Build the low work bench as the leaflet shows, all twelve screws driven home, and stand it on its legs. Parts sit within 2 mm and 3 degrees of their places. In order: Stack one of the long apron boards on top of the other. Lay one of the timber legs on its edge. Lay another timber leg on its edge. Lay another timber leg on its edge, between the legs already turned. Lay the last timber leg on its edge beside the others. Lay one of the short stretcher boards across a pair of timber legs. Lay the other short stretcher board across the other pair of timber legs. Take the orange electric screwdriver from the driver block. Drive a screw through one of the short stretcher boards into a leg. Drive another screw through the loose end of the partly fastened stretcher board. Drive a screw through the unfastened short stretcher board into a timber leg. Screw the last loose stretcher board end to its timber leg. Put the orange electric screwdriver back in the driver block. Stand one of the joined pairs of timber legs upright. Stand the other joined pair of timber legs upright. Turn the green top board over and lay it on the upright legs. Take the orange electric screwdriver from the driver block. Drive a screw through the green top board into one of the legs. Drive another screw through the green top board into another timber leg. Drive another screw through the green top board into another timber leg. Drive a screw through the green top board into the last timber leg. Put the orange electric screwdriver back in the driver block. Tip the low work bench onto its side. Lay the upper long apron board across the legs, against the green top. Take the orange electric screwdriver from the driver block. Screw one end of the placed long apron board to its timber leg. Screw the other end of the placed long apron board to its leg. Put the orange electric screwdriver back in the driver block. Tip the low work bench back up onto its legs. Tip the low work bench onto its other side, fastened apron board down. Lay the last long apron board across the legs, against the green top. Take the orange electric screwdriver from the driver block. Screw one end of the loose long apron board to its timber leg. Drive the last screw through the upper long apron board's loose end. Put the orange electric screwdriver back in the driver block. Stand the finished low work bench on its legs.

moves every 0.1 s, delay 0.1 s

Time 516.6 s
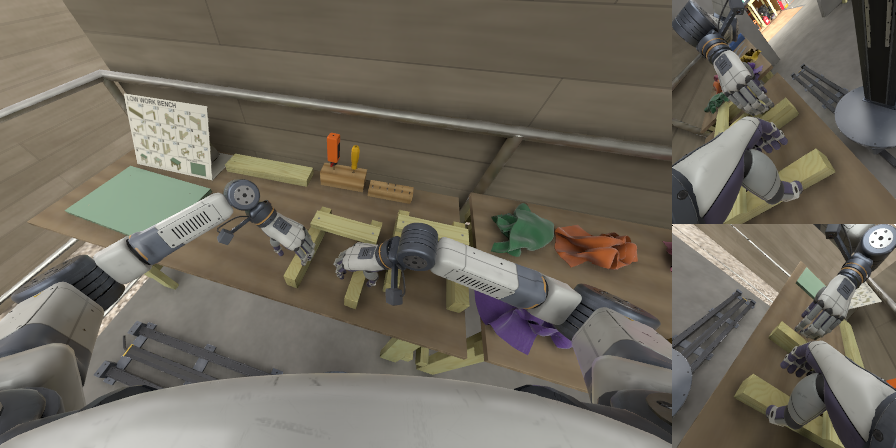C552 R512637311500600501407500536059t515510624i521584626m504584625r487584621l472587609e611599275 L468637329500600501406500533059t515490624i521416626m504416625r488416621l473413609e388591284 E500552

R500533501 L499532500
R500531501 L499530500
R500527501 L501526500
R501523501 L501522500
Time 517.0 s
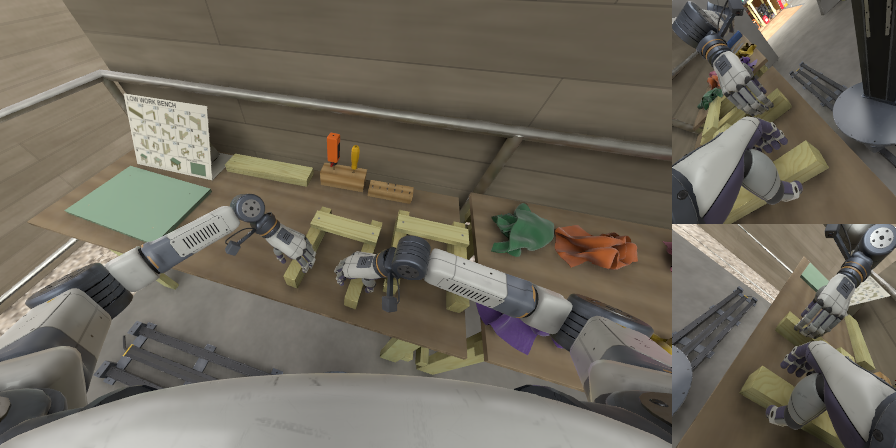C552 R512650312500600501407500535059t515510624i521584626m504584625r487584621l472587609e610602272 L468650329500600501406500533059t515490624i521416626m504416625r488416621l473413609e390595283 E500552

R500517500 L500517499
R501511500 L500512500
R500505500 L500506500
hold
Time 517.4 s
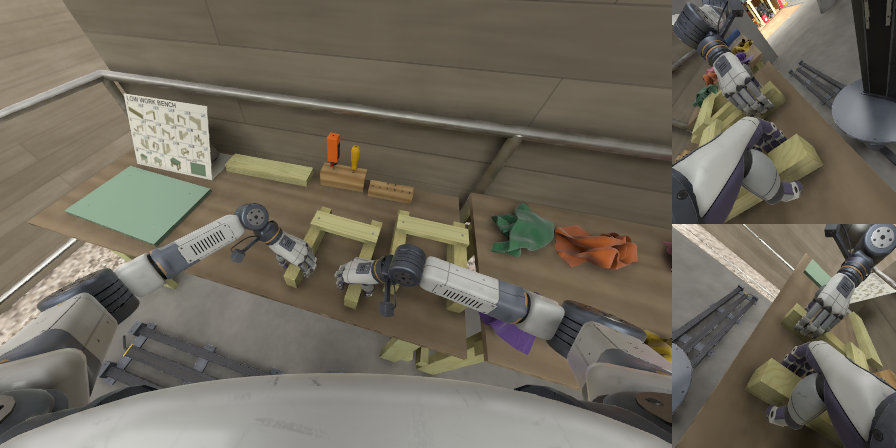C552 R512658312500600501406500535059t515510624i521584626m504584625r487584621l472587609e609604270 L468657329500600501406500533059t515490624i521416626m504416625r488416621l473413609e392598282 E500552

R500500500
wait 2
Rt500513500i500489500m500488500r500488500l500489500 Lt500488500i500511500m500512500r500512500l500511500
hold
Rt500512500i500488500m500488500r500488500l500490499 Lt500488500i500512500m500512500r500512500l500510499
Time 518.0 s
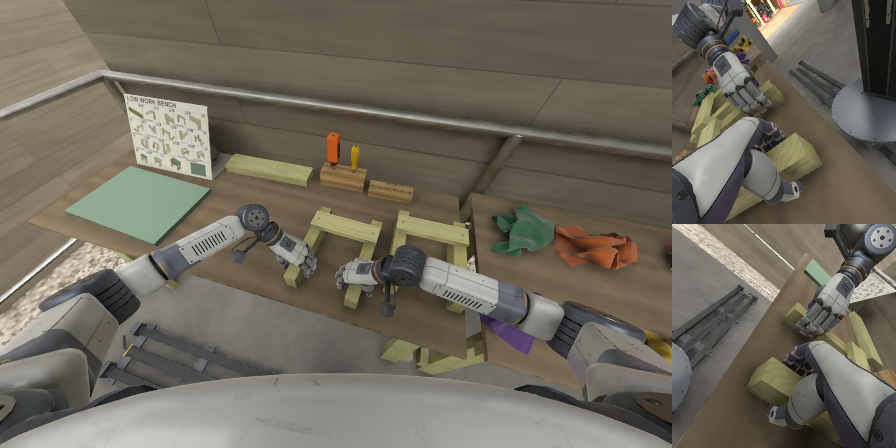C552 R512658312500600501406500535054t515512624i521582626m504581625r487581622l472583610e609604270 L468658329500600501406500533054t515488625i521419626m504419625r488419621l473417610e392598282 E500552

Rt500508500r500495500 Lt500492500r500505500l500504500
Rt500498500m500498500r500494500l500494500 Lt500502500m500501500r500505500l500506500
Rt502517496i500490497m500495498r500497499l500494500 Lt501482495i500510497m500505498r500502500l500506500
Rt504536487i500481494m500490496r500495499 Lt504463486i499520493m501510496r500504499
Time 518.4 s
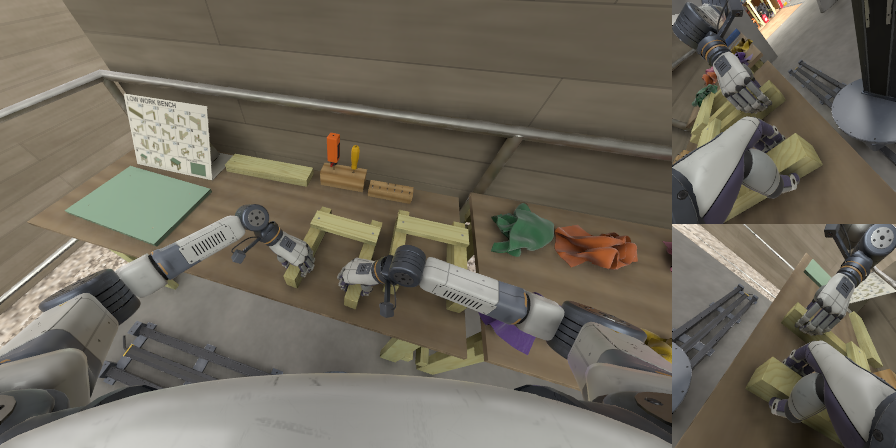C552 R512658312500600501406500535036t515520625i521571626m504571626r487571622l472573609e609604270 L468658329500600501406500533036t515479625i521429626m504429626r488429622l473427609e392598282 E500552

Rt506549476i499475490m500486494r501493498l501497500 Lt506451476i499526490m501514495r500507498
Rl501497500 Ll500503500
Rt506549476i500472490m501484495 Lt506452476i500528490m500516495
Rt506548476i501472490 Lt506453477
R500500500t505544480i499475492m501486496r500494498 Lt504457481i499525492m500514496r501506499
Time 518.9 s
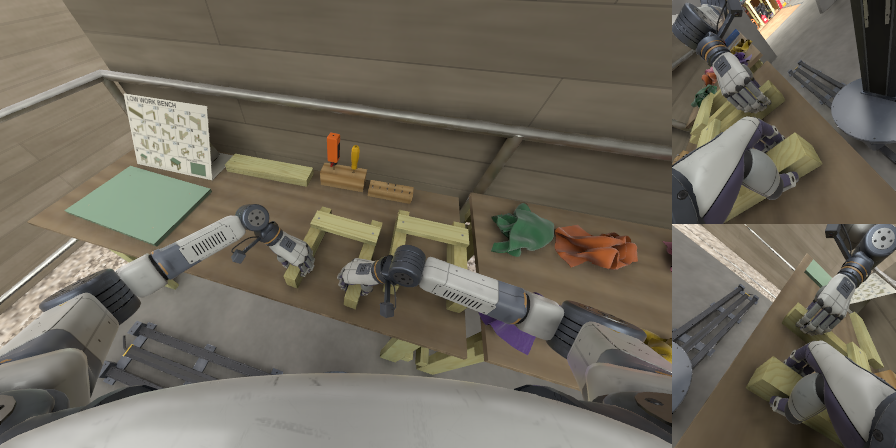C552 R512658312500600501406500535031t515523624i521569625m504570625r488570622l472570609e609604270 L468658329500600501406500534031t516476624i521430625m504430625r487430621l473430609e392598282 E500552

Rt503538484i497479493m500488496r500495499l499498500 Lt503464486i497521494m500511497r500505499
Rt502531489i498483495m500490497r500496499 Lt501472490i498516495m500509497r500504499l500502500
Rt501523494i499487497m500492498r500497499l500498500 Lt501480494i499512497m501507498r500503499
R500500499t500514497i499492499m500495499r500498500 Lt500488497i500508498m501504498r500502500l500501500
R500499498t500509498i499495499m500496499r500499500 L499500501t500488498i500507499m500504499
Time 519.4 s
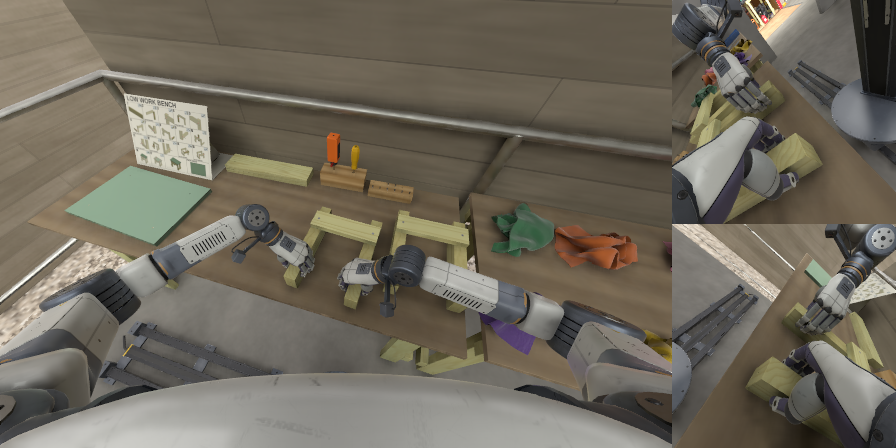C552 R512658312500600501406500535032t515522624i521569625m504570626r488570622l472570609e609604270 L468658328500600501406500534032t515478624i521431626m504430625r487430621l473430609e392598282 E500552

Rt500511498i500494499 L499500503t501480495i500511497m500506498
R500499498t501518496i500491498m500494498r500497499 L499500504t503468489i499517495m500509497r501505499l500502500
R500499498t503529491i500485496m500491497r500496499 L500500504t504457482i499524492m500513496r501507498l500503499
Rt504540485i499479493m500488496r501494499l501497499 Lt505454479i499525491m500514495
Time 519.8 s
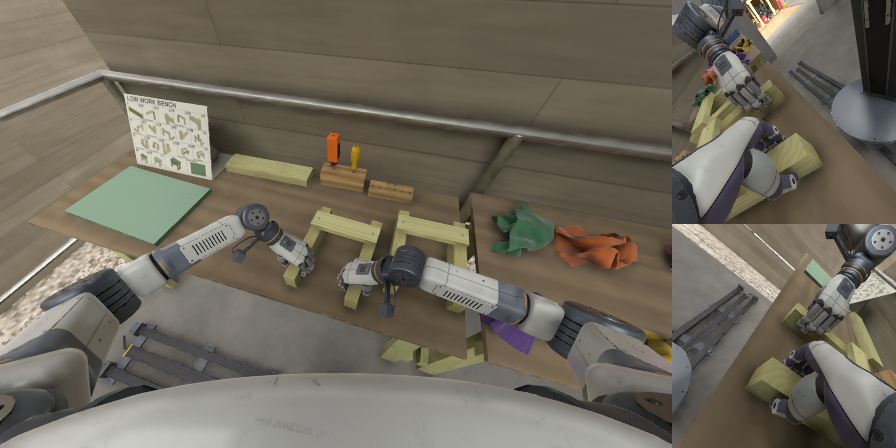C552 R512658312500600501406500535034t515521624i521570626m504570626r487570622l472569610e609604270 L468658329500600501406500534033t515478624i521431626m504430625r487430622l473430609e392598282 E500552

Lt505453478i499526491r500507498
Ri499477493m501486496 Lt505456480i499524491l500503500
Rt504537486i500479494m501487496 Lt504460484i499522493m501512496r500506498
Rt503533488i500481494m501488496l500498500 Lt503465488i500519495m501510497
Rt503528491i500484495m500490496r500495499 Lt502471491i500515496m501508498r500504499l500502500
Rt502523493i500487496m500491497r500496499l500499500 Lt502477494i500512497m500507498r500503499
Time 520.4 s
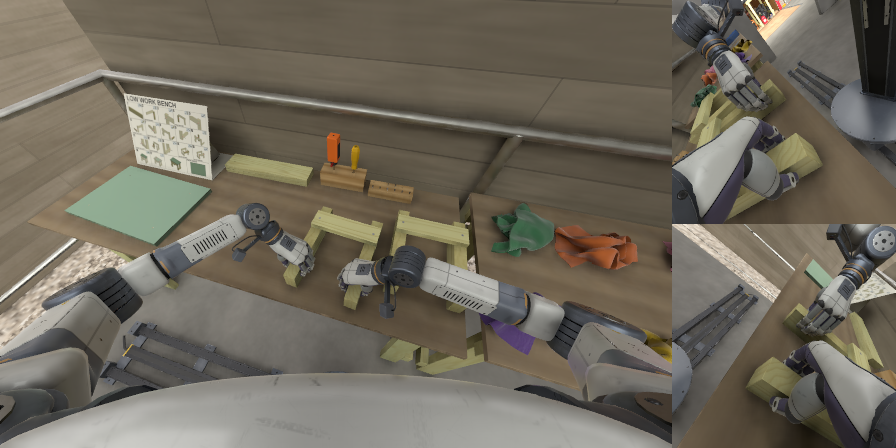C552 R512658311500600501406500535032t515522624i521569626m504569626r488570622l472569609e609604270 L468658329500600501406500534033t515478624i521431626m504430625r487430621l473430609e393598282 E500552

Rt501520495i500488497m500492498 Lt501483496i499509498m500505499l500501500
Ri500489498r500497499 Lt501484497i499508498r500502499
Rt502522494i500488497 Lt501478494i499511497m500506498r501503499
Rt502523494m501492497 Lt503468490i499516495m500509497r501504499l499502500
R500500497t502524494i500487497m501491497 L500500503t503463486i499519494m500511496
R499500496t502528492i499485496m500490497r500496499 L501501504t504459484i499521493m500512496r500505499l500503500
Rt503530491i499484496l501498500 Lt504459483i500522493
Rm500490496 Li500521493
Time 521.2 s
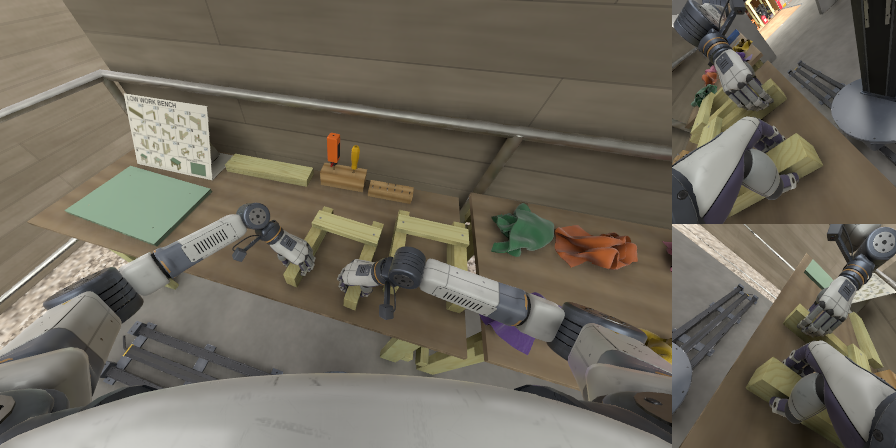C552 R512658311500600501407499536032t515522624i520570626m504570626r487570622l472569609e609604270 L468658330500600501406500534032t515478624i521431625m504430625r488430621l473429609e393598283 E500552

Rt502528491r501496499 Lt504463486i499519494m500511497
Rt502527492l500499500 Lt503466488i498517495m500510497
Lt503470490i499515495m500509497r500504499
Lt502474492i500514496m500508497l499502500
Rt502526493i500485496m501491497 Lt502476493i500512497m500507498r500503499
Li499512497
Rt502525493i500486496 Lt502472491i499514496m500508497
Lt503469490i499516496m500509497l499503500
Rt502524493 Lt503465488i499518495m500510497r500504499
Rt502526492l500498500 L500500503t504462486i499520494m501511497r500505499
R499500497 L501500504l500504499
Rt502528492i500484496m501490497 Lt504464487i499519494
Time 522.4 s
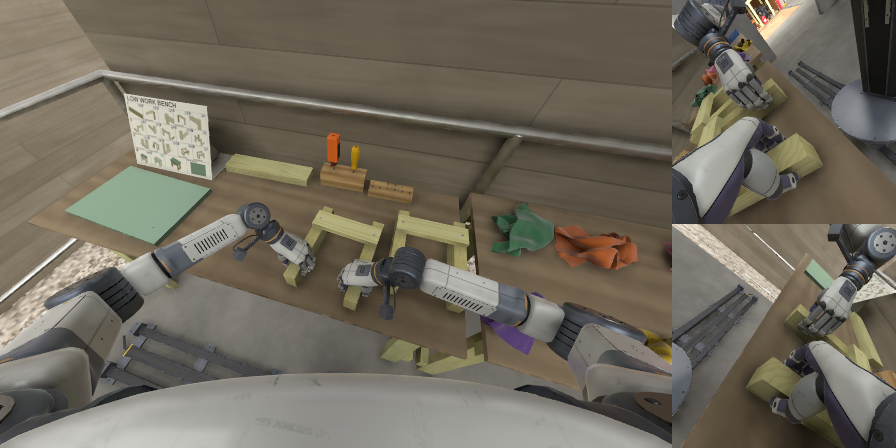C552 R512658311500600501407500536032t515522624i520569626m504569626r488569622l472569609e609605269 L468658330500600501406500534032t515478624i521431626m504430625r488429621l473429610e393598283 E500552

Rt502529491 Lt503466488i499517495m500510497r500504499
L501500503t503468489i499516495m500509497l499503500
Rt502527492 Lt503470490i499515496
Lt503471491i499514496m500508497r500503499
Rt501526493i500485496 Ll500503500
Lt503472491
Rt501525493i500486496m500491497
Rt501524493 Lt503470491
Rr500497499 Lt503468489i499516495m499509497
Rt501525493 Lt503467489
Rt501520495i500489497m501493498 Lt503475493i499512497m500507498l499502500
Rt500507499i500496499m500498499r500499500l500499500 Lt501491498i500504499m501502499r500501500l500501500
Rt500499500i500501500m500501500r500501500l500501500 Lt500501500i500499500m501499500r500499500l500499500
Rt500497500i500503500m500503500r500503500l500504500 Lt500503500i500497500m500497500r500497500l500497500
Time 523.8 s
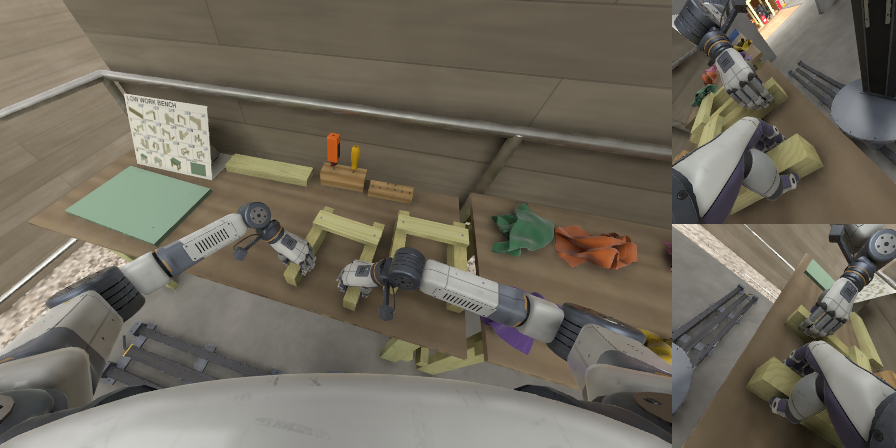C552 R511658311500600501407500536033t515522625i520570626m504570626r487569622l472569609e609605269 L469658330500600501406500534033t515479624i521431625m504430625r488429621l473429609e394598283 E500552

Rt500495500i500505500m500505500r500505500l500506500 Lt500505500i500495500m500495500r500495500l500495500
Rt501487499i500514499m500514499r500513500l500516500 Lt499512500i500486500m500486500r500486500l499485500
Rt500491500i500511500m500511500 Lt500509500i500488500m500490500r500490500l499488500
Rt500495500i500506500l501508499 Lt500505500i499493500r500495500
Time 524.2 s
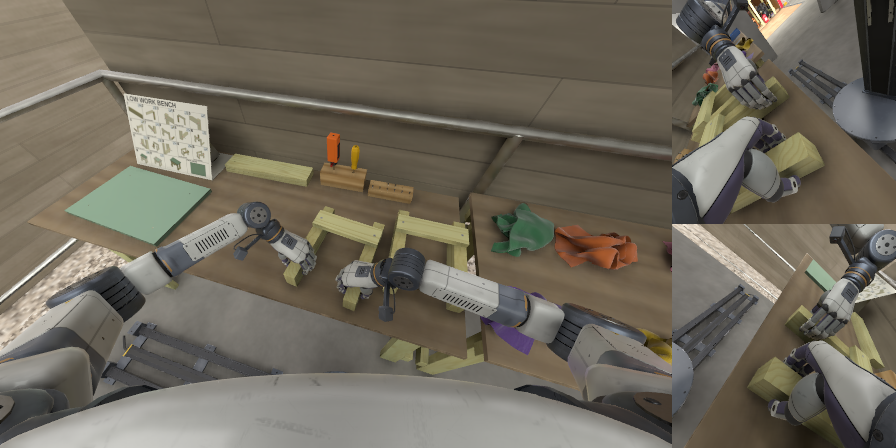C552 R511658310500600501407500535047t515515625i520577626m504577626r487576622l472577610e609605269 L469658331500600501406500533047t515485624i522424626m505423625r488422621l473421610e394598283 E500552

Rm500501500
hold
Lt500499500
hold
Lm499500500
R500498500500501500500 L499499500500501500500
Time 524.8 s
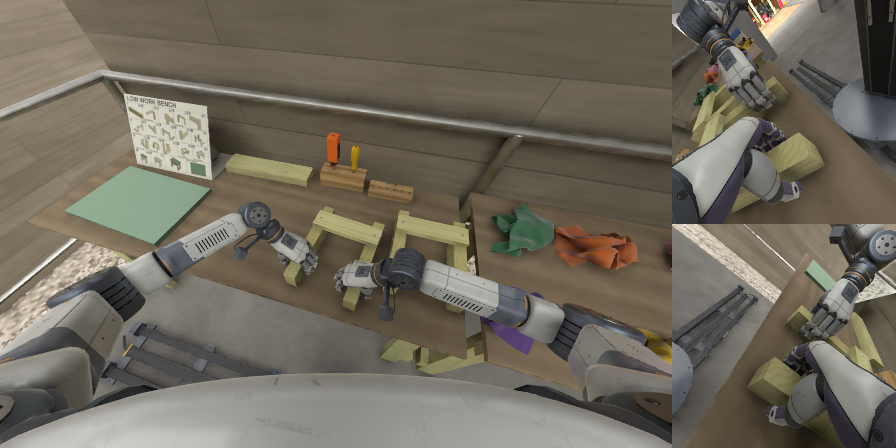C552 R511658310500600501406500535059t515510624i520584626m504584626r487584622l473585609e609605269 L469658331500600501406500533058t515490624i521417626m505417625r488417621l473414609e394598283 E500552

R500495501500502500500 L498497499500502500500
R499490501500503500500 L497492499500503500500
R499484501 L497486498500503500500
R499477500500502500500 L498479499500502500500
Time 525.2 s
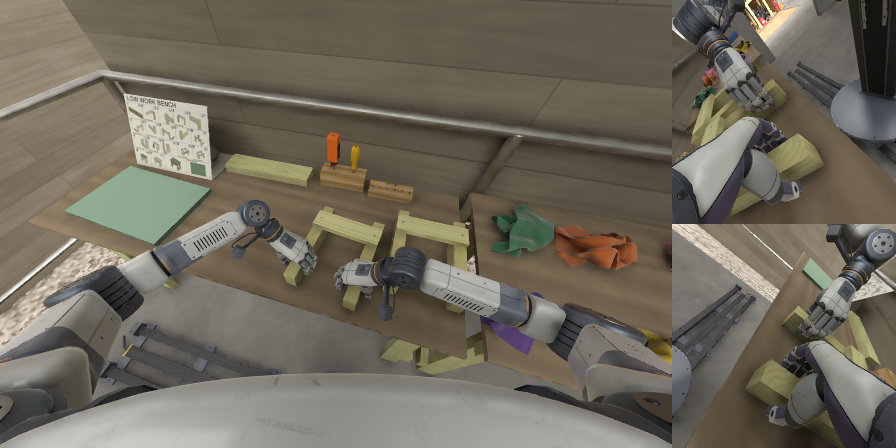C552 R511655310500600501408500538059t515510624i520584626m504584626r487584622l473585609e609605269 L468656330500600501407500536058t515489624i521417626m504417625r488417621l473414609e393597283 E500552

R499471499 L500473499
R499467499 L501466500500501500500
R499465499 L500462501e493484508
R500470500 L499468501
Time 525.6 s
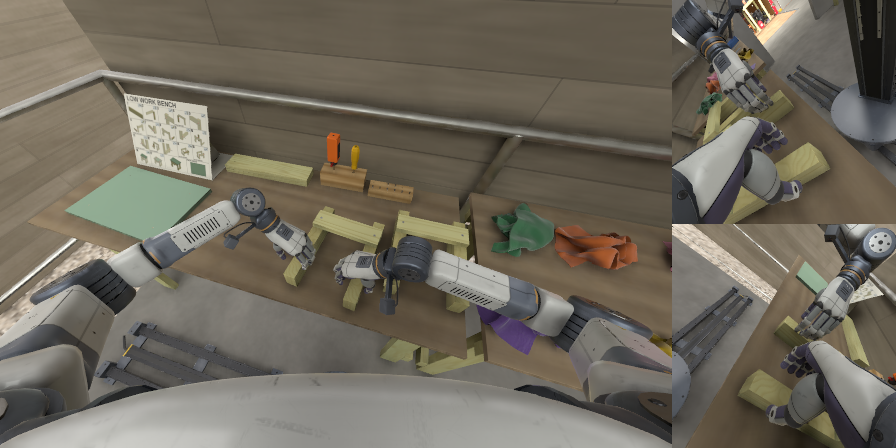C552 R511643310500600501408499539059t515510624i520584626m504584626r487584622l473585609e610602272 L468644330500600501407500538058t515489624i521417626m504417625r488417621l473414609e391594284 E500552

R500478500 L499476501
R500488501 L500487500
hold
hold
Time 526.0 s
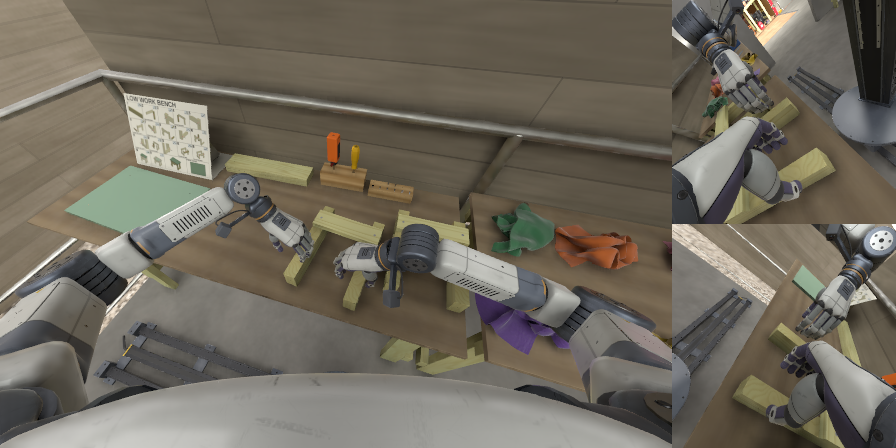C552 R511635310500600501408499539059t515510624i520584626m504584626r487584622l473585609e610600275 L468635330500600501408500538058t515489624i521417626m504417625r488417621l473414609e389589286 E500552

R500500500
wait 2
R505499504500502500500t500489500i501511500m500511500r500511500l500508499
R511499508500506500500
R519499514500512500500
R525499520500517500500l500503499
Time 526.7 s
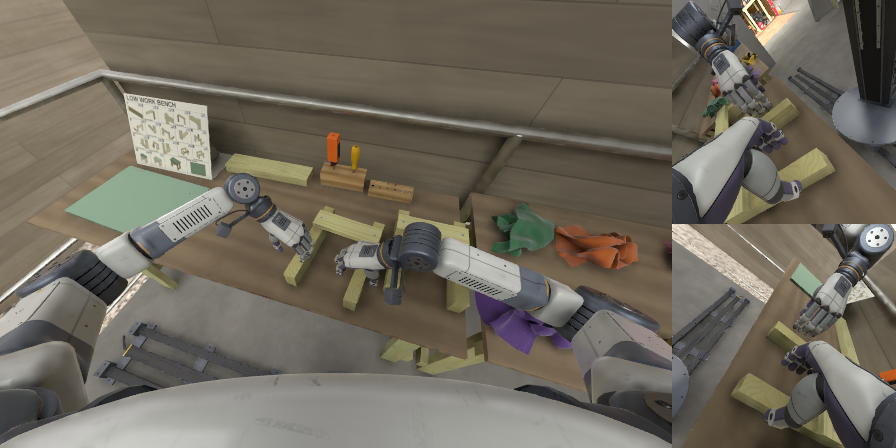C552 R512635311500600501409500541070t515504625i521590626m504590626r487590622l472591608e612599274 L468635330500600501408500538058t515489624i521417626m504417625r488417621l473414609e389589286 E500552

R531498525500521500500
R536499529500524500500
R540499530500526500500
R542499531500526500500
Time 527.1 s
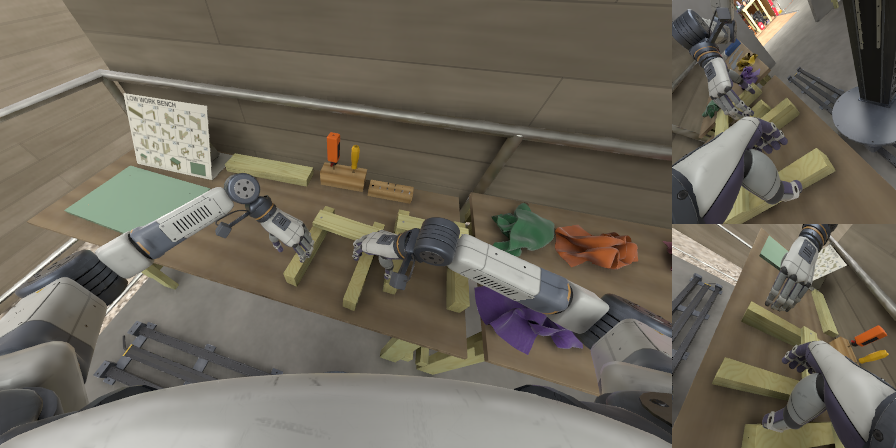C552 R524634321500600501425500566080t515499624i521594626m504594626r487595622l472595607e617596269 L468635330500600501408500538058t515489624i521417626m504417625r488417621l473414609e389589286 E500552

R544498532500526500500
R543496532500526499500
R543496533500526499500
R541496533500526499500e503494501
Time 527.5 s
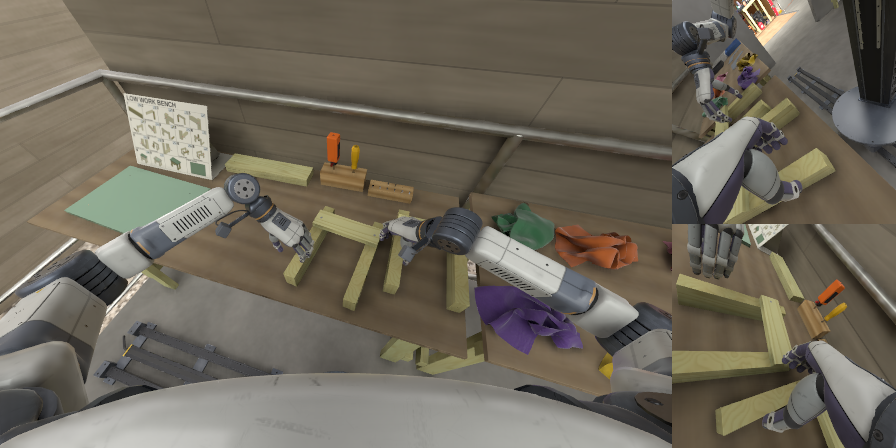C552 R539633333500600500450500586080t515499624i521594626m504594626r487595622l472595607e621593265 L468635330500600501408500538058t515489624i521417626m504417625r488417621l473414609e389589286 E500552

R540497532500526500500
R540496531501526500500
R539497529501526499500
R539495528500525499500
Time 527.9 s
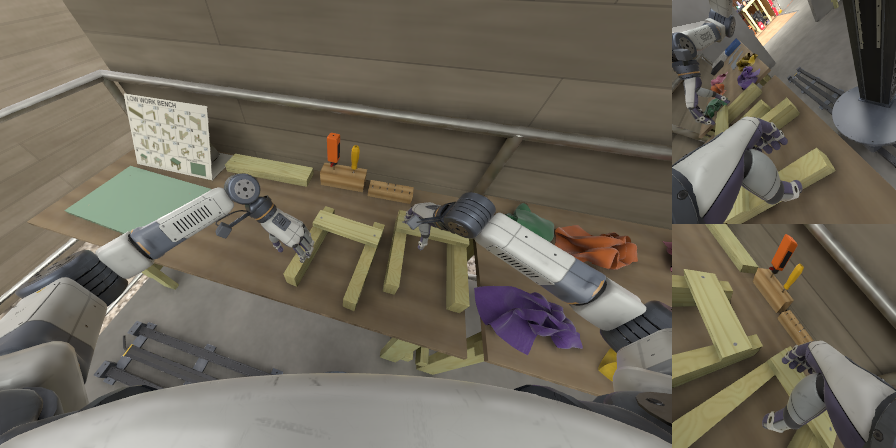C552 R556632346500600500484500599080t515499624i521594626m504594626r487595622l472595607e622592265 L468635330500600501408500538058t515489624i521417626m504417625r488417621l473414609e389589286 E500552

R536496527500523500500
R532497524500520500500
R524500518500515499500
R515500512501509499500
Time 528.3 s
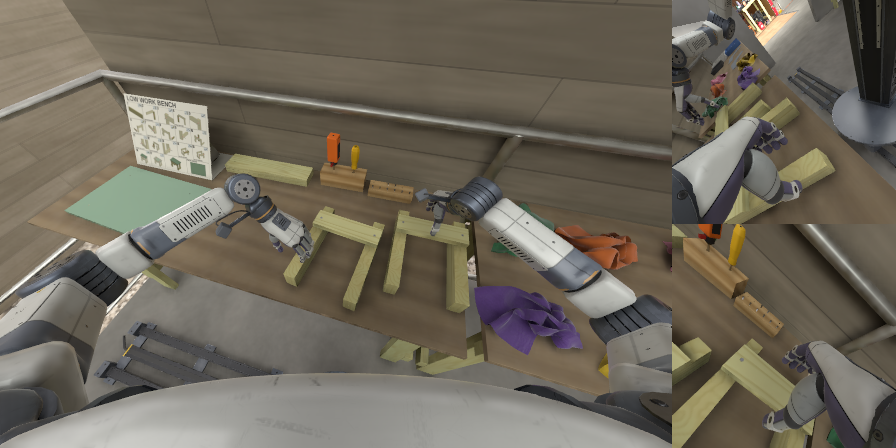C552 R573631359500600500522500598080t515499624i521594626m504594626r487595622l472595607e620592269 L468635330500600501408500538058t515489624i521417626m504417625r488417621l473414609e389589286 E500552

R507500505500504499500
R502500501500502500500
R500500500
hold
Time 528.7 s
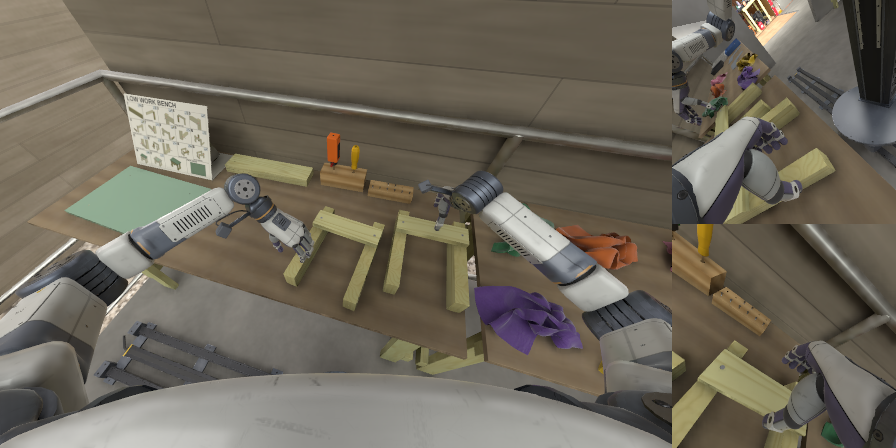C552 R577630362500600500530500595080t515499624i521594626m504594626r487595622l472595607e619593270 L468635330500600501408500538058t515489624i521417626m504417625r488417621l473414609e389589286 E500552

hold
R500505499
R501512499
R502520498
R502525498
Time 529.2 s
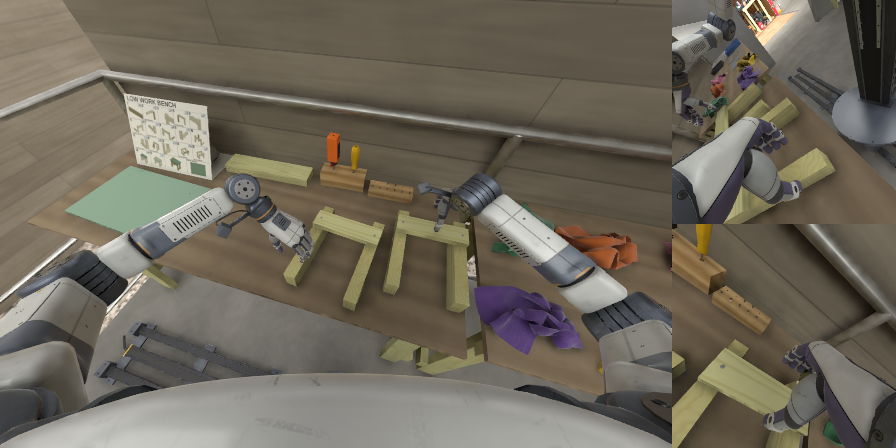C552 R577632362500600500530500595080t515499624i521594626m504594626r487595622l472595607e618594270 L468635330500600501408500538058t515489624i521417626m504417625r488417621l473414609e389589286 E500552

R501526499
R500525499
R501522499
R501520499e499503497
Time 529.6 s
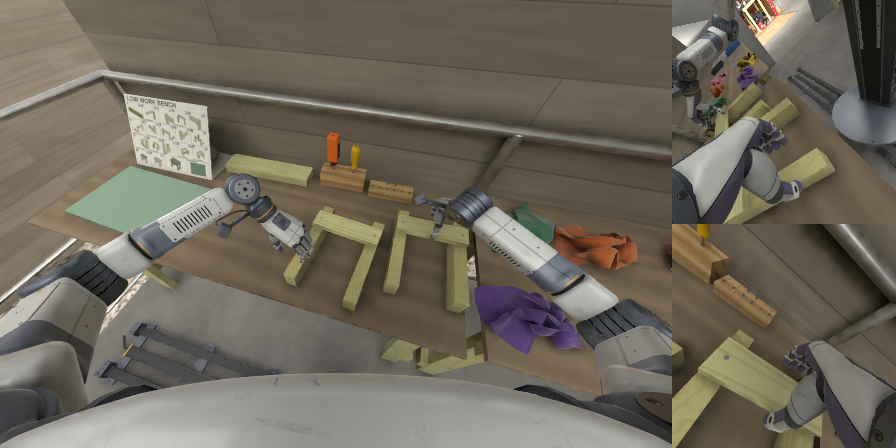C552 R578643362500600500530500595080t515499624i521594626m504594626r487595622l472595607e617597267 L468635330500600501408500538058t515489624i521417626m504417625r488417621l473414609e389589286 E500552

R501515500
R500510500
hold
hold
